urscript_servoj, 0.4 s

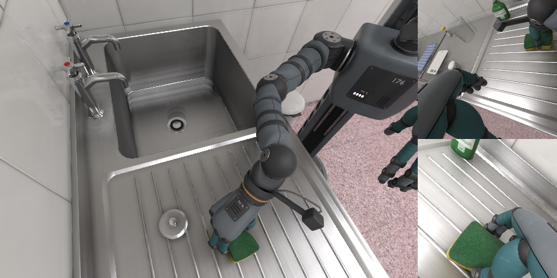R joints 89 24 -66 47 50 -76 53, 669 -225 302, 8 15 -99, 87 -50 -1, 43, tips 14 13 124, 24 72 126, 6 70 126, -9 40 65, -21 39 59. L joints 128 11 -82 80 90 -99 70, 440 -30 490, 0 0 -100, -100 0 0, 96, tips 15 12 123, 21 -106 124, 4 -106 125, -13 -107 122, -28 -104 102. Torso joints 600. Camera 778 -261 837, -50 -20 -84, -44 90 5
servoj([1.5560, 0.4236, -1.1465, 0.8224, 0.8715, -1.3304, 0.9193]) # right
rq_move(140) # right
set_thumb([0.014, 0.013, 0.124]) # right
set_index([0.024, 0.072, 0.126]) # right
set_middle([0.006, 0.070, 0.126]) # right
set_ring([-0.009, 0.040, 0.065]) # right
set_little([-0.021, 0.039, 0.059]) # right
servoj([2.2391, 0.1851, -1.4229, 1.4031, 1.5646, -1.7241, 1.2186]) # left
rq_move(0) # left
set_thumb([0.015, 0.012, 0.123]) # left
set_index([0.021, -0.106, 0.124]) # left
set_middle([0.004, -0.106, 0.125]) # left
set_ring([-0.013, -0.107, 0.122]) # left
set_little([-0.028, -0.104, 0.102]) # left
set_torso([0.600])

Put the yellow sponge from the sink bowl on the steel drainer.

servoj([1.5558, 0.4246, -1.1464, 0.8241, 0.8716, -1.3301, 0.9195]) # right
rq_move(44) # right
set_thumb([0.015, -0.001, 0.124]) # right
set_index([0.024, 0.095, 0.125]) # right
set_middle([0.006, 0.095, 0.125]) # right
set_ring([-0.010, 0.040, 0.065]) # right
